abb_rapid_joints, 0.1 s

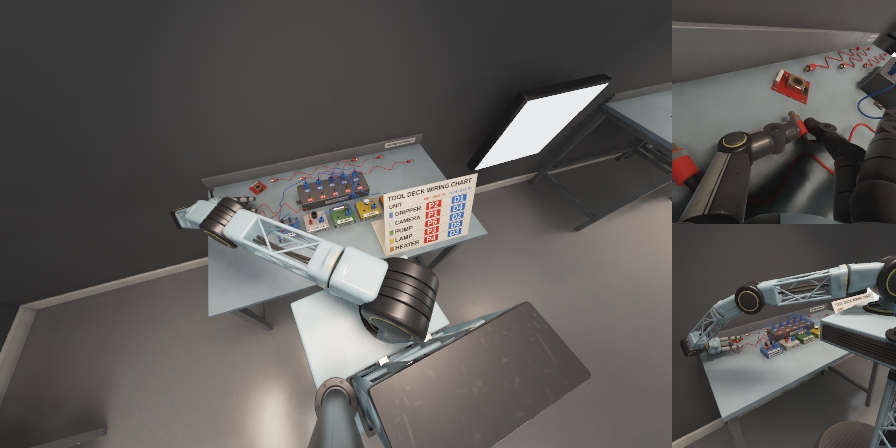R joints -41 91 -4 38 121 -78 19, 873 350 868, 45 -77 -46, -75 -61 27, 6, tips 0 8 163, 30 125 156, 0 37 181, -30 127 155. Torso joints 656. Camera 4 177 1793, 49 -21 -85, -40 -92 0
MoveAbsJ [-40.6,90.8,-4.2,37.5,121.1,-78.4,19.2], vmax, fine, tool0;
g_MoveTo 6.0;
Set_thumb [0.0,7.7,163.3];
Set_index [30.3,125.3,156.5];
Set_middle [0.0,37.1,180.7];
Set_ring [-30.3,126.7,155.1];
Set_torso [656.2];

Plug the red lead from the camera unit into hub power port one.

MoveAbsJ [-40.6,90.4,-4.1,38.0,121.1,-78.5,19.0], vmax, fine, tool0;
g_MoveTo 0.0;
Set_thumb [0.0,12.2,160.4];
Set_index [30.3,126.7,155.0];
Set_middle [0.0,26.0,178.2];
Set_ring [-30.3,126.2,155.7];
